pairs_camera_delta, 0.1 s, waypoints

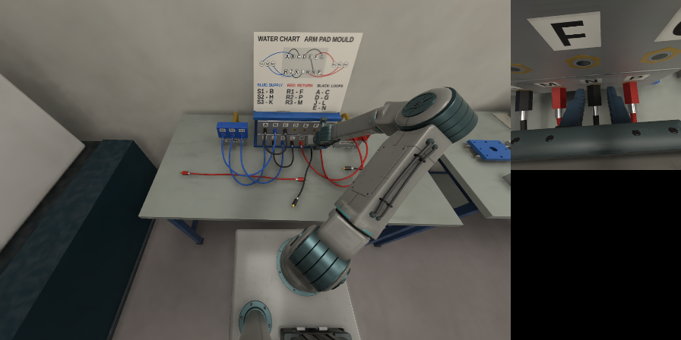R 300 -142 920, 1 0 100, 100 2 -1, 30. Base. Head 0 55. Camera 1536, 0 -57 -82

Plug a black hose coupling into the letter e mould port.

position x=+0 y=+0 z=-5 rotation rx=+0.3 ry=+0.8 rz=+0.1 | base forward=+0 left=+0 turn_left=+0.0 | head pan=-0.1 tilt=-0.8
